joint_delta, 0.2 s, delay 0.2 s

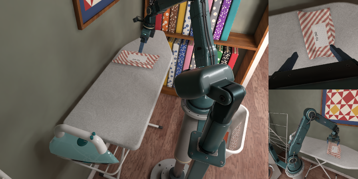R joints 42 24 103 -12 44 -37, 382 -284 1008, 21 1 -98, 6 -100 0, 110. Camera 81 728 1599, 25 -70 -67, -94 -33 0

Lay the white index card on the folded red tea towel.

done
